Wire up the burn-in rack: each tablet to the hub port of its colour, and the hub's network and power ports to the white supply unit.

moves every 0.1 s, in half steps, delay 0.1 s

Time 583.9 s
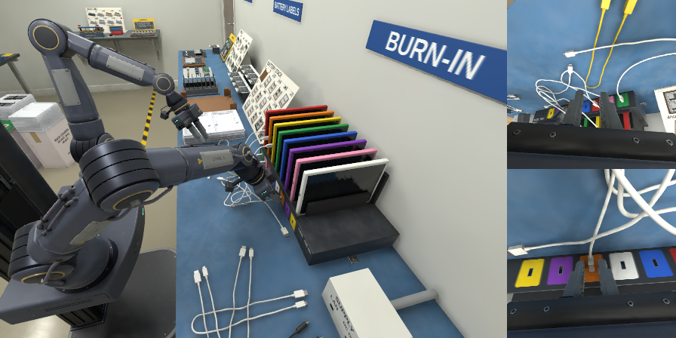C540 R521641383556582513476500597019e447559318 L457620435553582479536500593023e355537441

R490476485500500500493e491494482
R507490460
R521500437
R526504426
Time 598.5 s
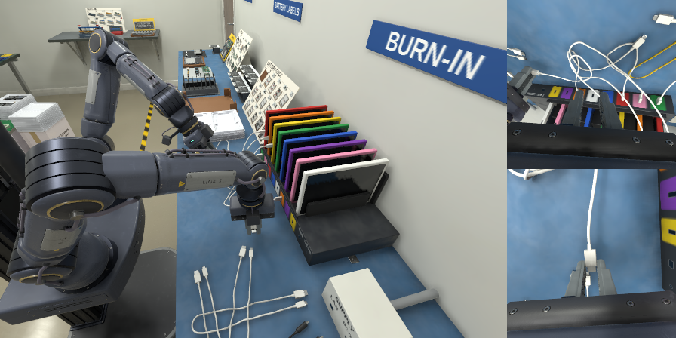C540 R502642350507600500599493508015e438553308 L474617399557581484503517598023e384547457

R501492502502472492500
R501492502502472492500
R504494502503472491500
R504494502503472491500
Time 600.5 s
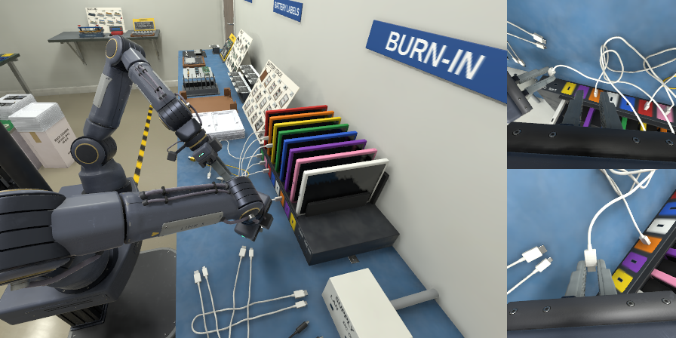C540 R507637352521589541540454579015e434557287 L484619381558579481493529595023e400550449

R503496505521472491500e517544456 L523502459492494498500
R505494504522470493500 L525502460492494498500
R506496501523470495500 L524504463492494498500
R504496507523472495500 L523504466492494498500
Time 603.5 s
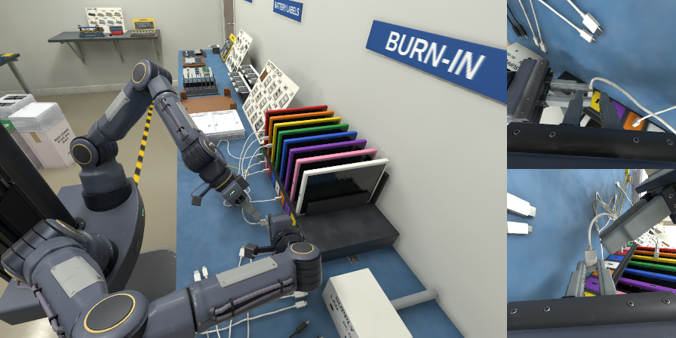C540 R513635354480550584489414549015e453596274 L505631355565571474479550584023e423561429

L507510496
L509512496
L510510494
L510512494
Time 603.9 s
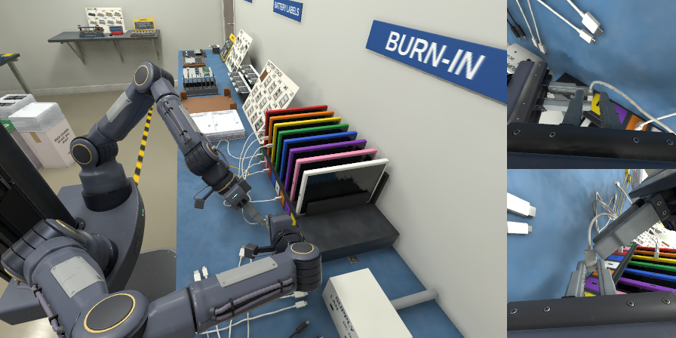C540 R513635354480550584489414549015e453596274 L507634353565571473480550584023e426563428

L510512494500502500500
L508508497
L504504500
hold
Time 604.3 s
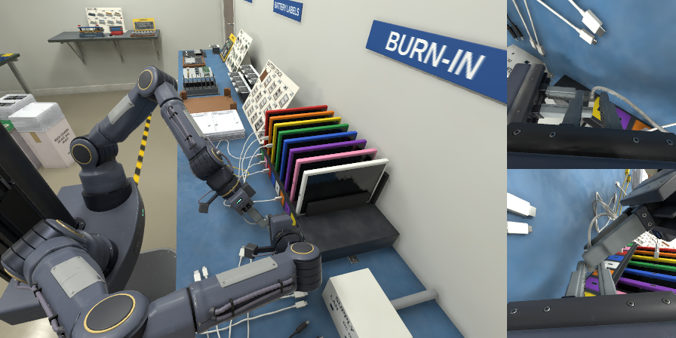C540 R513635354480550584489414549015e453596274 L509636352565571473481550584023e427565427

hold
L497498502499500498493
hold
hold
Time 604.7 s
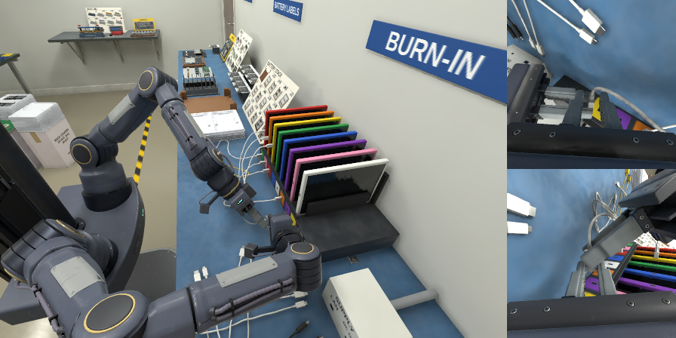C540 R513635354480550584489414549015e453596274 L510636352565571472481551584023e427565427

L498498501
L498498501500500500493
L498498501500500500494
L498498501500500500496
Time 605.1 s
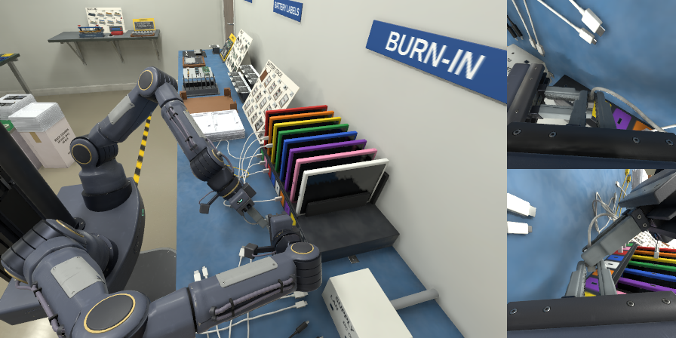C540 R513635354480550584489414549015e453596274 L510636352565570472481551584012e427565427

L498498501500500500497
hold
hold
L497498502500500500497
hold
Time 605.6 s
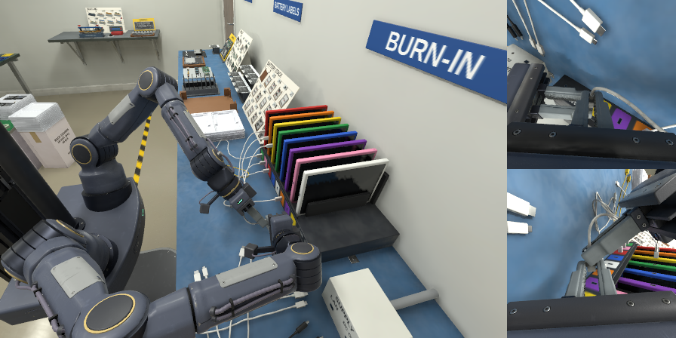C540 R513635354480550584489414549015e453596274 L510636352565571472481551584007e427566427

hold
R498498501500500500512
hold
hold
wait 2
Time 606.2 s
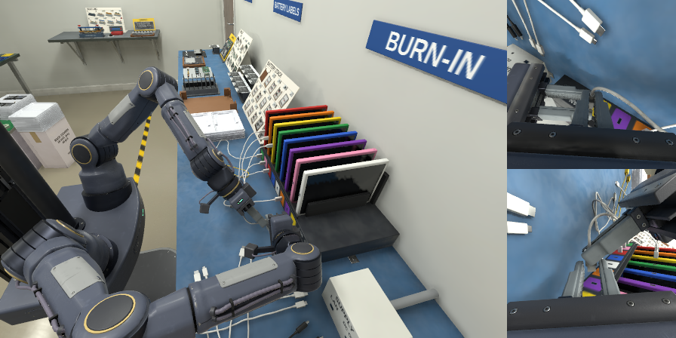C540 R513635354480550584489413549027e453596274 L510636352565571472481551584007e427565427

hold
R497498499
R500494496
R505490490
R507484481
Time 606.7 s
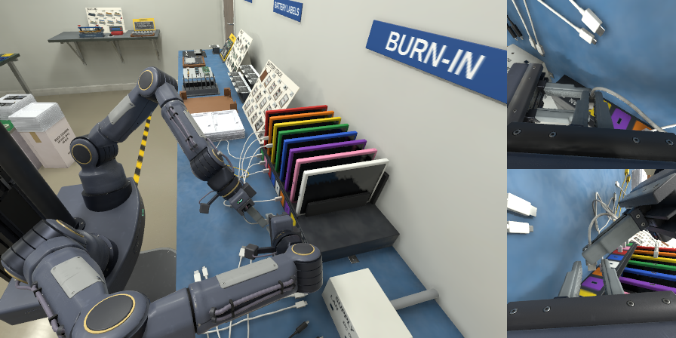C540 R513634353480550584489413549027e453596274 L510636352565571472481551584007e427565427

R506482477
R506482472
R506482468499504498500 L498500501
R498484461496510498500 L498500501503500501500
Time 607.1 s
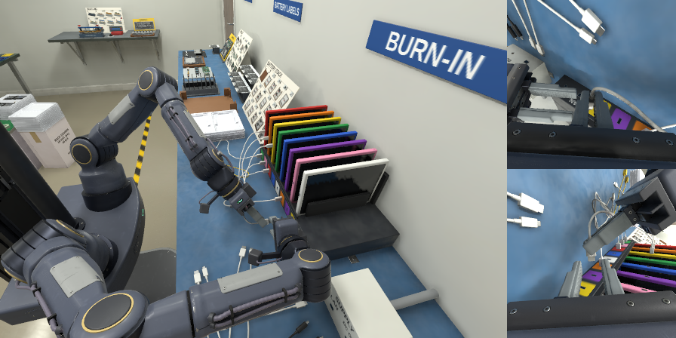C540 R515631347481550584489414549027e452594273 L510636352565571472481551584007e427566427

R496484453494518499500 L501502502506500501500
R493484448493524500500 L503504505511500502500
R492484443492528498503e445466459 L509508511519500504500
R489484443490532499500 L517512515526500507500
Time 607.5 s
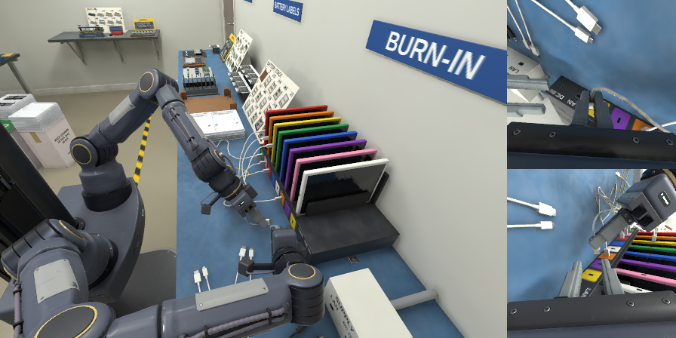C540 R515629337493554584496416554027e445589268 L511637353564573477480545587007e428566425

R489486445490532499500 L521516518530498507500
R489486453491530501500 L522516519532498506500
R491488460493526500503 L521514518530498507500
R493490471494520502503 L520514516528500506500
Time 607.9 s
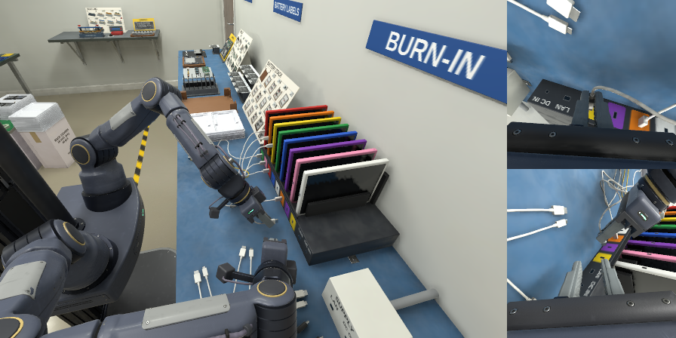C540 R513626326512560579509420559027e432580261 L515641356560580495478523595007e431570418

R494494480496514500503 L520514513525500505500
R496496491497506499503 L525512510519500504500
R496498498500502500497 L528510506515500505500
L528508506511500502500
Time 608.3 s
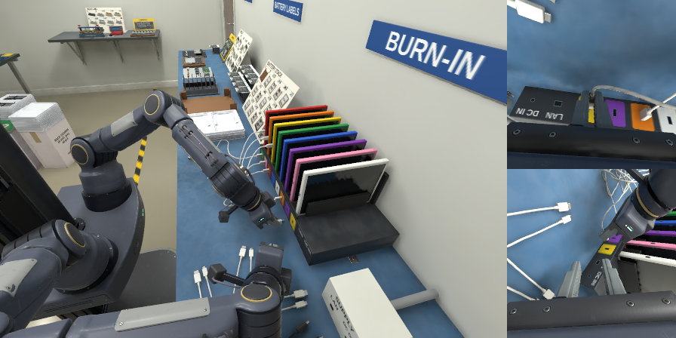C540 R512625322518562576514421560030e426574260 L521644358556582508477506597007e435576410

L524504504509498499500
L511500502504500500500
R498496501500500500497 L501498502
hold
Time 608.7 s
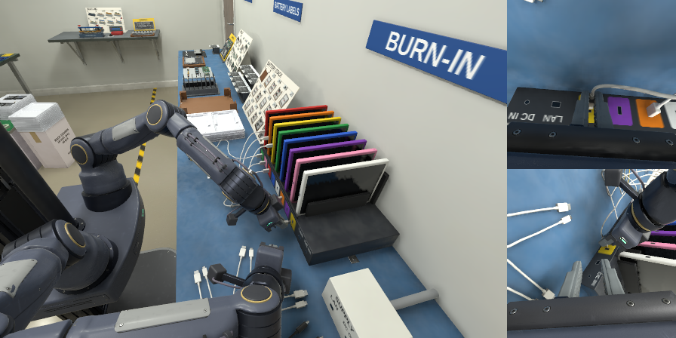C540 R512625322518561577515421560027e426574260 L525645359555582513477500597007e437581405

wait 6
R497498502
hold
hold
hold
L500498500
L502496499
L502496499
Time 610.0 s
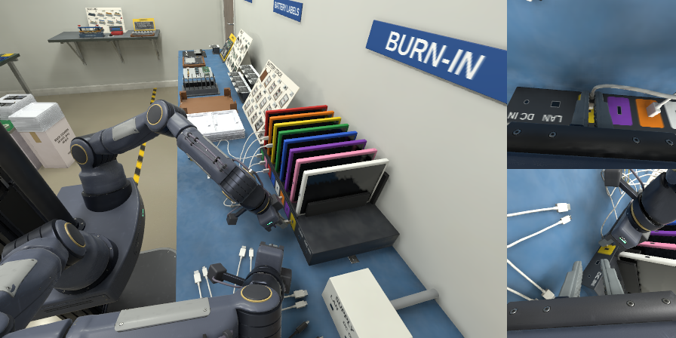C540 R512625322518561577515421560027e426574260 L525645359556582513477500597007e437582405

L502496499
L501498502
L501498502
L502498503
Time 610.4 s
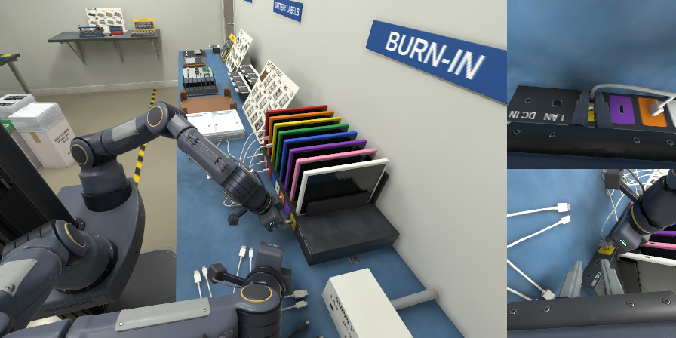C540 R512625322518561577515421560027e426574260 L526645358556582513477500597007e437582404

L501498502
L502498499
L503498501
L504498500
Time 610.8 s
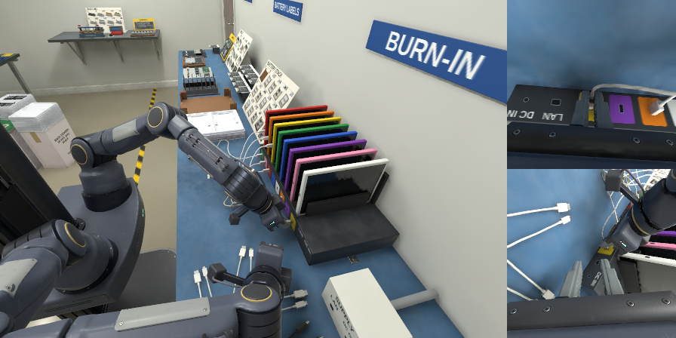C540 R512625322518561577515421560027e426574260 L527645359555582513477500597007e437583404

L506498501
L506498501
L508498502
L508498502
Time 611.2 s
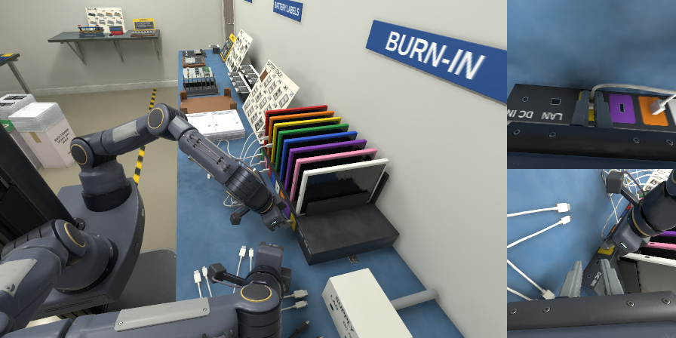C540 R512625322518561577515421560027e426574260 L527645359555582513477500597007e438584403

L511498502
L511498502
L511498502
hold
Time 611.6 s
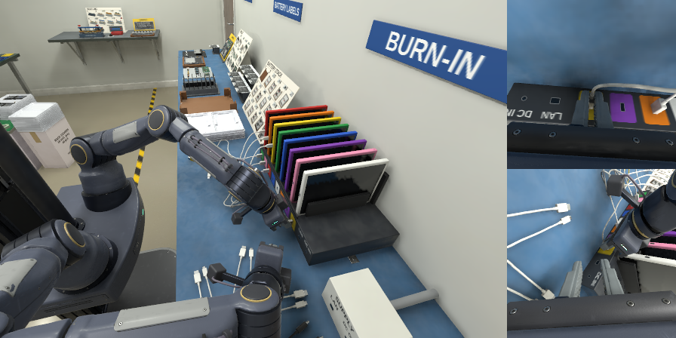C540 R512625322518561577515421560027e426575260 L528645359555583513477500597007e438585403

hold
hold
L503498501
L500498500
L499498498
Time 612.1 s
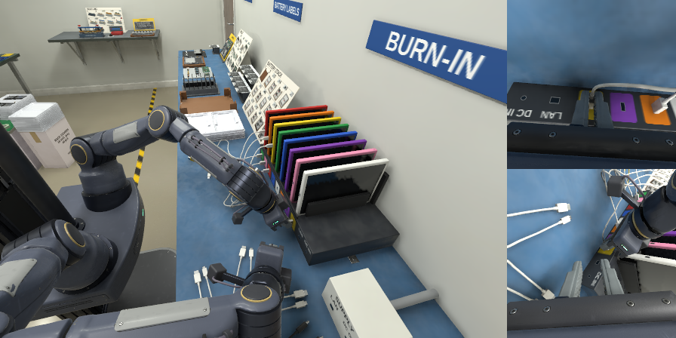C540 R512625322518561577515421560027e426575260 L529645359555583513477500597007e438585403

L496498498e503504505
hold
hold
hold
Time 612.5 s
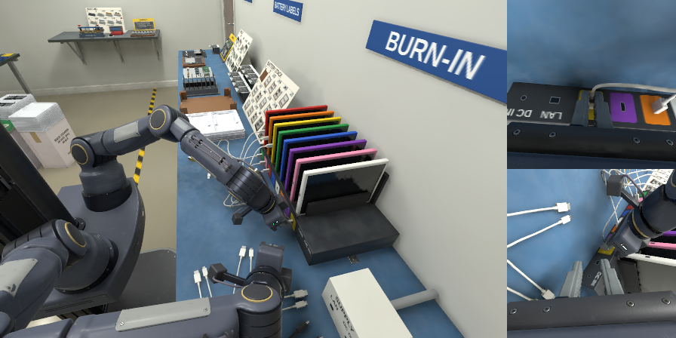C540 R512625322518561577515421560027e426574260 L529645359555582513477500597007e438585404

L496498498500500500500
L496498498500500500512
hold
hold
hold
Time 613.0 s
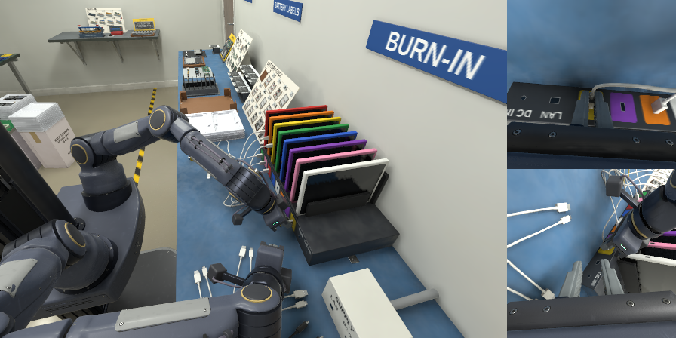C540 R512625322518561577515421560027e426574260 L529645359555582514476500597007e438585403

hold
L499496503
hold
L495494503
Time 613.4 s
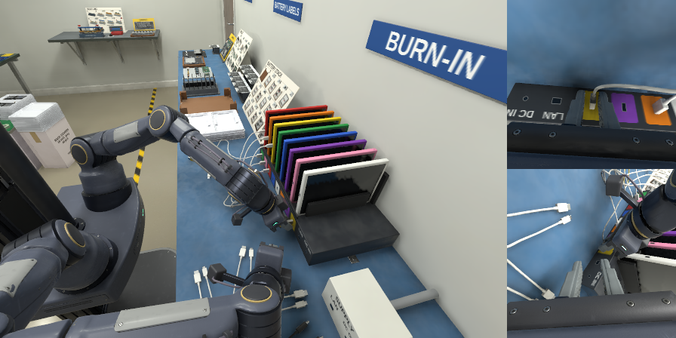C540 R512625322518561577515421560027e426574260 L529645359555582513477500597019e438585403

L491490501
L488482500
L484478498
R497498502497498499500 L482474497
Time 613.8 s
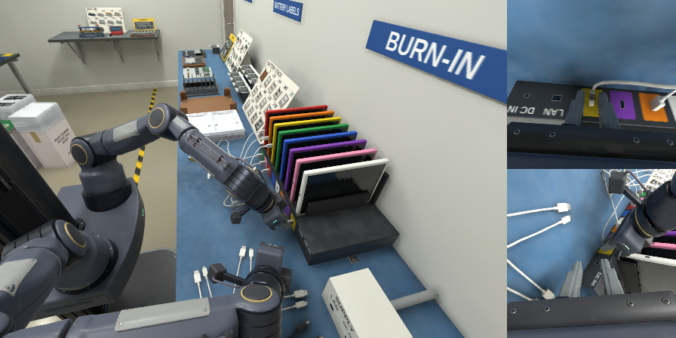C540 R512625322518561577515421560027e426574260 L528643359555582513477500597019e438583404

L482472497
R495498503496494500500 L480472499
R492500503494490502503 L478470500
R491500504491488501500 L476466503
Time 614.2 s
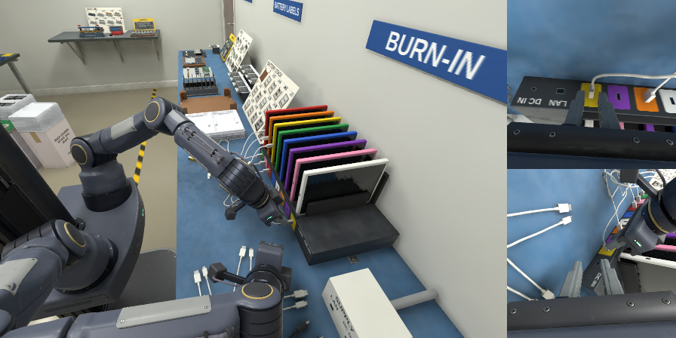C540 R512625323516563576513423562027e427574261 L524637358556582513477500597019e435577405

R492500505489486502500 L475464506
R490500506487482501500 L473462510
R489502509486478500503 L473464513
R488504510484476501497 L472464516
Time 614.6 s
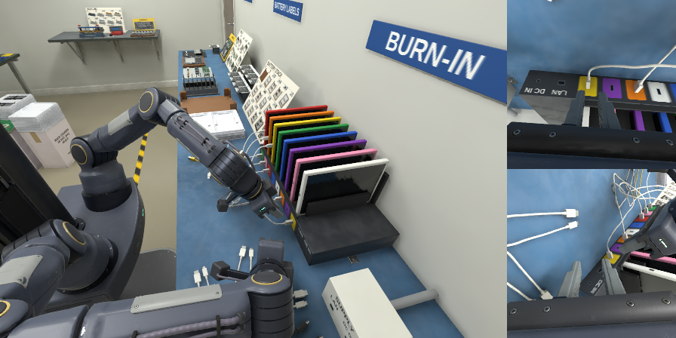C540 R510625323508569572507427568030e430574264 L519631359556582513477500597019e432573408

R485504510481476500500 L472468516
R485504510480474499500 L470474517
R483502511480472499500 L469480518e487480528
R484502512480470499500 L466482524
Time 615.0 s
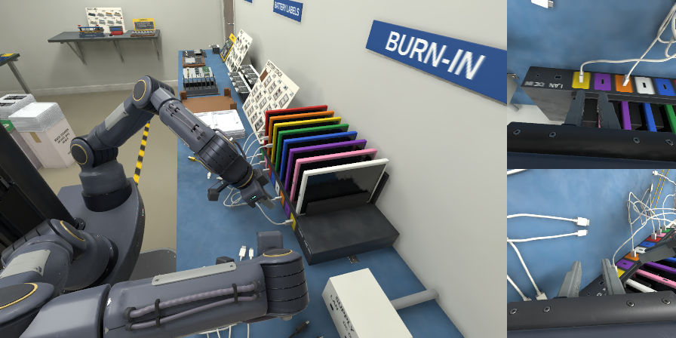C540 R508627325495578563493437577027e435573268 L513624362556582513477500597019e428566412

R484504512481468496497 L462484529497502499500
R484504512480468494500e521502522 L457486533494504499500
R484504512478468492500 L451486539494506499500
R485506514480470491500 L449486542493508500500
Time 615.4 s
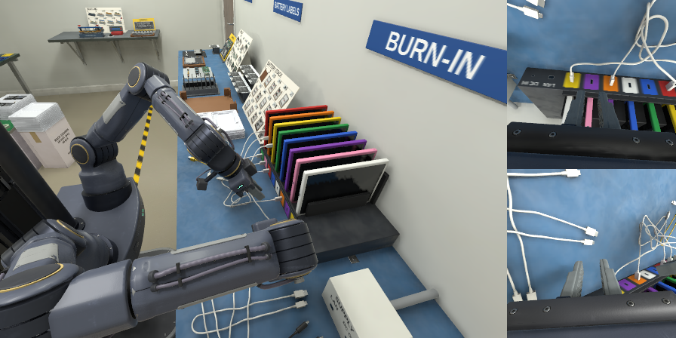C540 R505628327484586548473450582024e440573274 L506621368556582511478502598019e423560422

R484506512482468490500 L447486546492508498505
R484506512482468490500 L447486546492508498500
R486506511485470491503 L447488546490508499500
R487506513486472490500 L450492544491508501500e448484560
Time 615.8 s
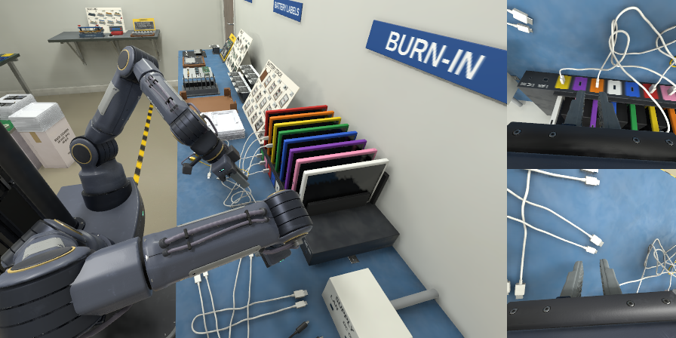C540 R502629330481593531451463579024e442571279 L495618377558581503484508598019e412552435

R489508512486472490500 L452494543493508500500
R491506513489474490497 L458494541493508500500
R490504511489476490500 L464494537493508500500
R489504512492478491500 L472496527
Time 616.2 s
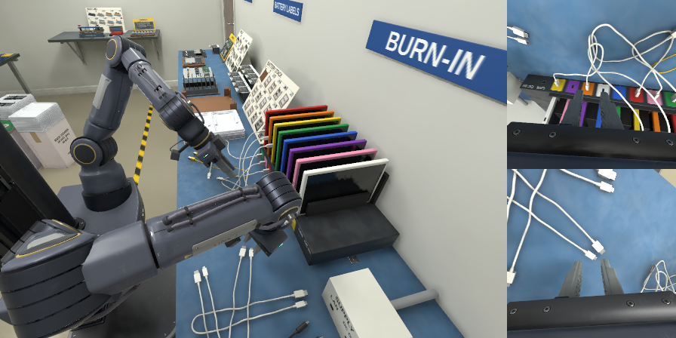C540 R500631332482597518433475570027e443569282 L485617387558581494490514599024e400548446

R489506512493478493500 L477496520496504500500
R490510511495478492500 L486496511497502499503
R491510513495478492500
R491510513495476492500
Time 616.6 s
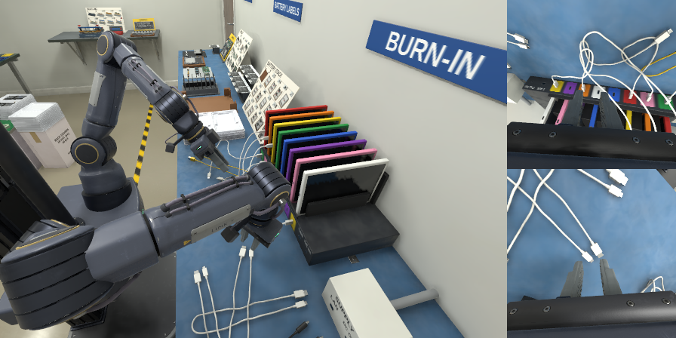C540 R498633335486599510421483559024e443568283 L480616391558581490493517598024e393547450

R491510513495476492500e506504501 L497500499
R491510513496478491503 L497500499500500500495
R491512513496476491500
R491512513496478493500
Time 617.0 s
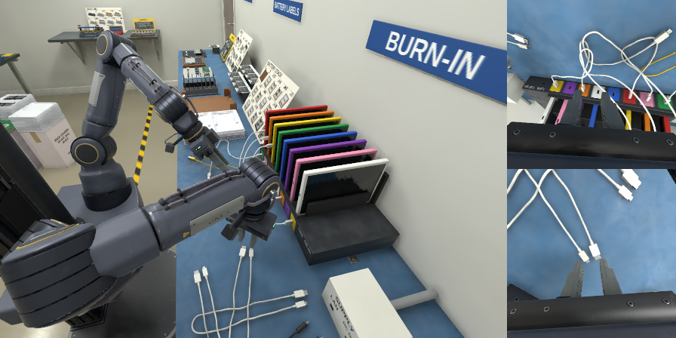C540 R497636337492600504410491543025e443568284 L480616391558581490493517598027e393546450

R491512513497478492497 L498498501500500500505
R492510510497480492500
R494508509498484494500
R494508509500486496500
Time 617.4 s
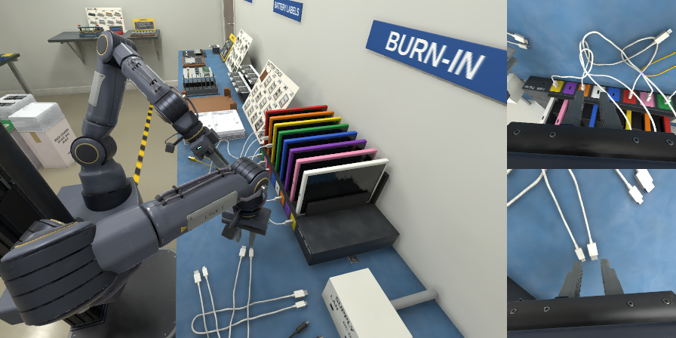C540 R496639340497600501404496529024e443567284 L480616391558581490493517598022e393546450

R494508509500488496500
R494504506498492497500
R497502502499496498500
R498500501500498500503
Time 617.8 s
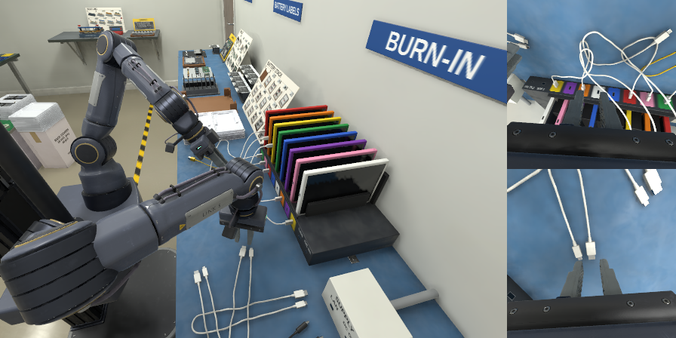C540 R495640341499600500402500521024e443567284 L480616391558581490493517598022e393546450

hold
hold
hold
R497498499500500500503
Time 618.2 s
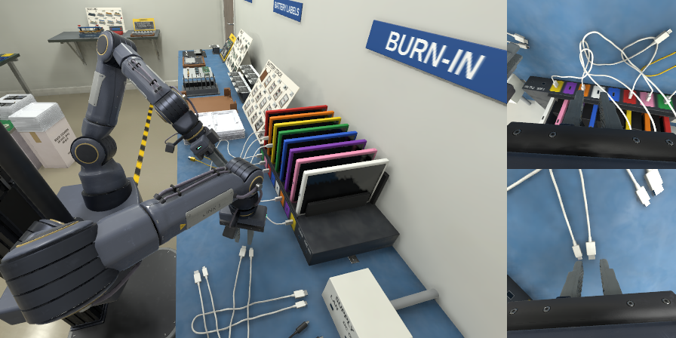C540 R495641341499600500402499520024e443568285 L480616391558581490493517598022e393546450

R497498499500500500497
hold
hold
R500512512501500497500
R501526521
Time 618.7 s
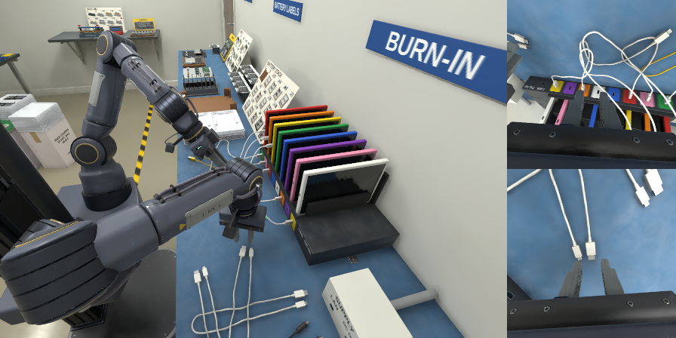C540 R495641341499600500402499520027e443568284 L480616391558581490493517598022e393546450

R501534523
R503534519
R500526512
R498518504
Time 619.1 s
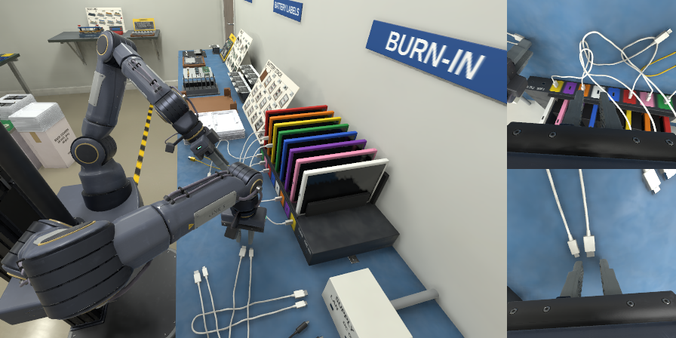C540 R495647346500600500402500520024e447570287 L480616391558581490493517598022e393546450

R498512501500500500503
R498508501e507512496
R497504499
R497500495
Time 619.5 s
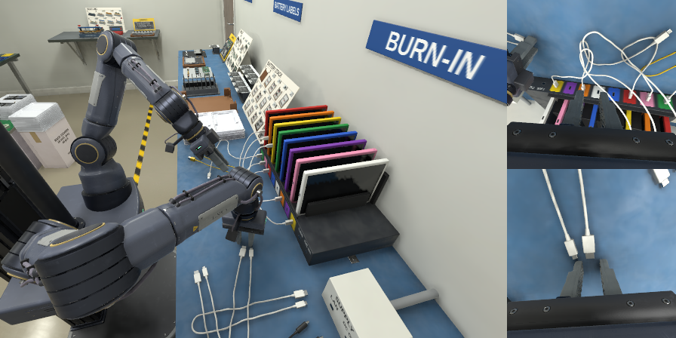C540 R495651346500600500402500520024e449573286 L480616391558581490493517598022e393546450

R496498493502500499497
R495498492
R495498489
R497498488
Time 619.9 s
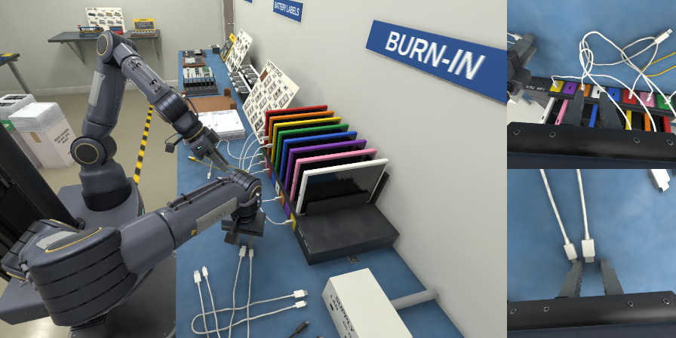C540 R495651345500600501402500520027e448572285 L480616391558581490493517598022e393546450

R495498489
R496500491
R497500492
R497498495
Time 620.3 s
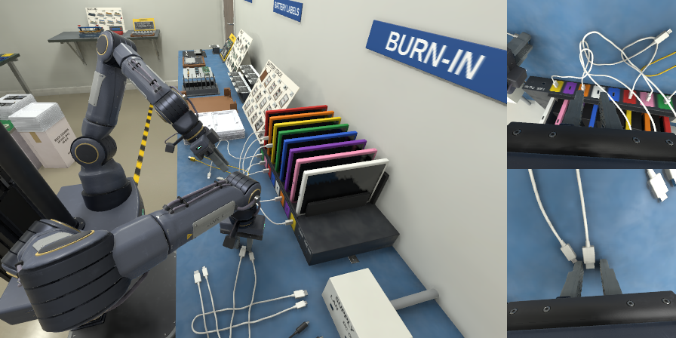C540 R495651342500600501402500520024e446572284 L480616391558581490493517598022e393546450

R496498498499500498503
R497498499499500498503
R498498501500500500503
R498498501500500500497
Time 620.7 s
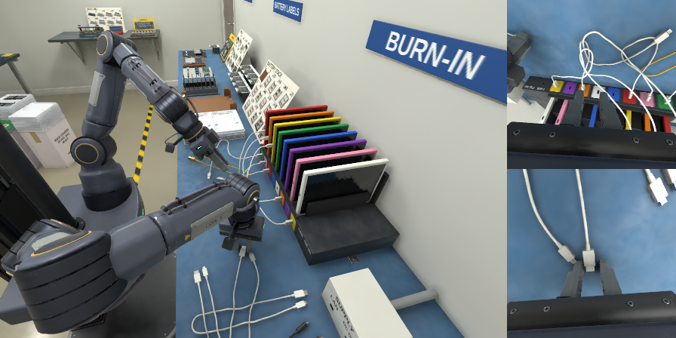C540 R494651341501600500402501520024e446571283 L480616391558581490493517598022e393546450

hold
R498498501500500500497
hold
hold
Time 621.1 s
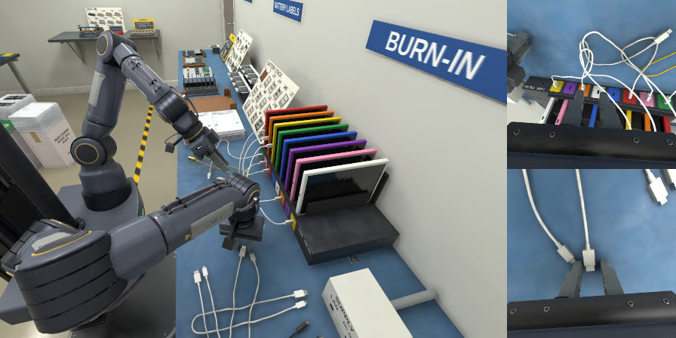C540 R494651342501600500402501520027e446571283 L480616391558581490493517598022e393546450

hold
hold
R499498498500500500497
hold
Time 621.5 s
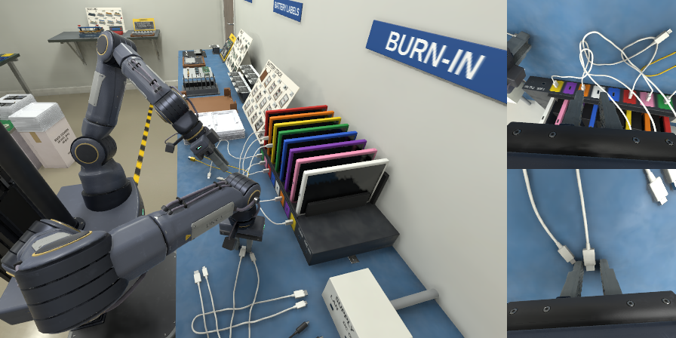C540 R494651342501600500402501520024e446571283 L480616391558581490493517598022e393546450

hold
R498498501500500500497
hold
R498498501500500500497
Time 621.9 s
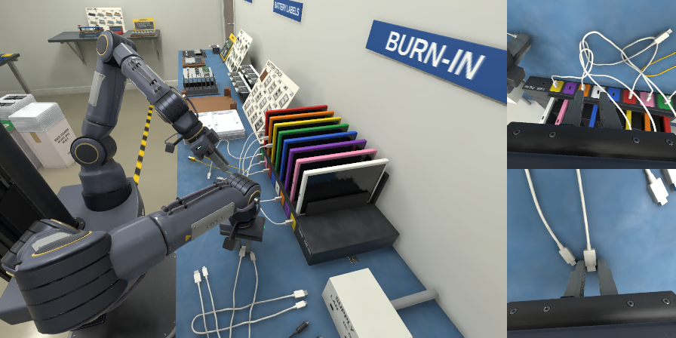C540 R495651341500600501402500520017e446571283 L480616391558581490493517598022e393546450

hold
R498500501500500500497
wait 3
R497496499
R497492499
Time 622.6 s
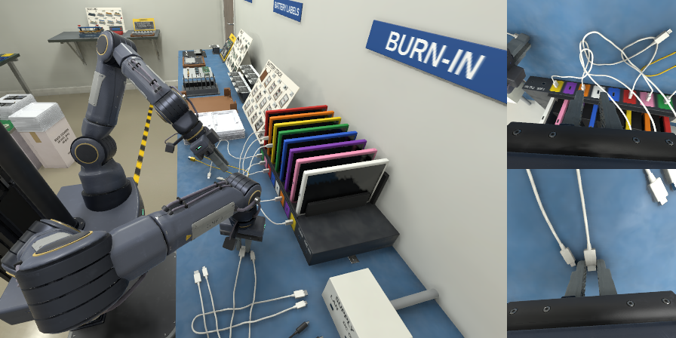C540 R495651342500600500402500520015e446571283 L480616391558581490493517598022e393546450

R498488501499502498500
R498484501499504498500
R498482501500504500500
R498480501500504500500
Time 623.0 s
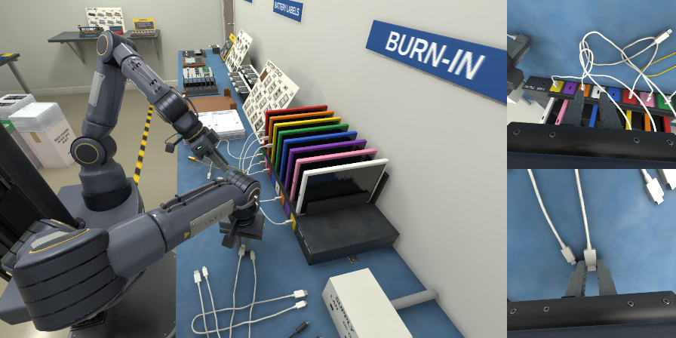C540 R494649342501600500402501521015e445570284 L480616391558581490493517598022e393546450

R498482501500504500500
R498486501500504500500
R498488501501506502500
R499488503500508504500
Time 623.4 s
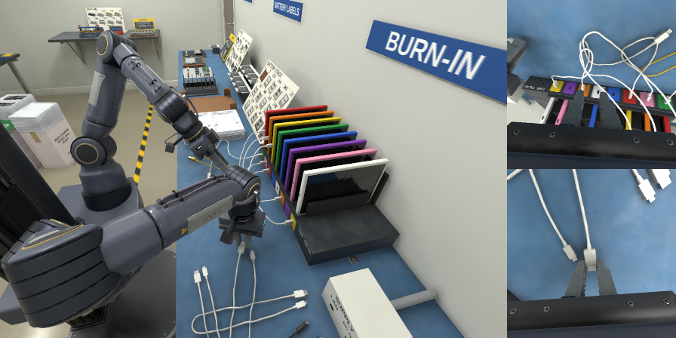C540 R494646342501600500403501524015e444569284 L480616391558581490493517598022e393546450

R502488503502510506500
R502488506503512508500
R502488506504514509500 L497498499498500501500
R503488508504516514500 L500498496
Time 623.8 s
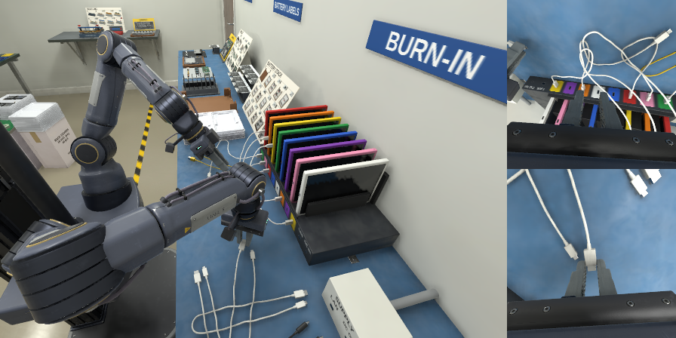C540 R495643342496600502405496531015e445569285 L480616391558581490493517598022e393546450

R504490509505518516500 L502500492497500499500
R506490513507520515500 L504502488496498498500
R506488513508520516500 L505502485494498499500
R508488512509522518500 L505500482493498500500
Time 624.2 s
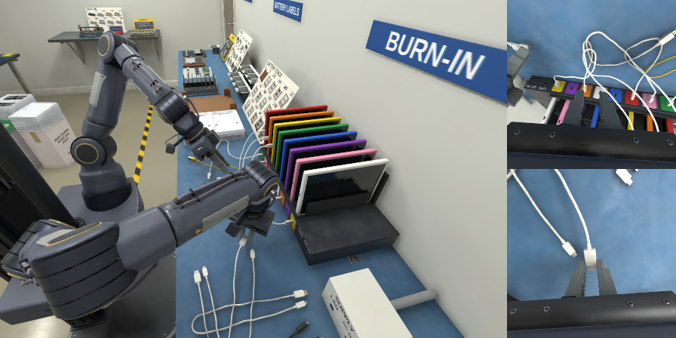C540 R496641344486599507411485543015e448571287 L481616389558580489493519598022e394547450

R508490512512524519500e520528501 L508502478493496500500
R507490515515524519500 L510504475493496500500
R507490515515524519500 L510504475492496498500
R507490515515524519500 L510502475492496498500
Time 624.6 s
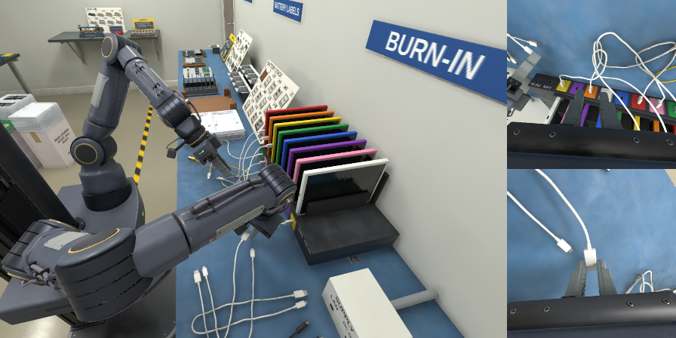C540 R498639347475595519423468555015e452576288 L483617385558580486490524597022e398548448

R508490516516524518500 L512502474492496498500
R508488516518526517500 L513504475489496498500
R508490516521526518500 L512506474489496498500
R507490515520524516500 L513504475490496499500
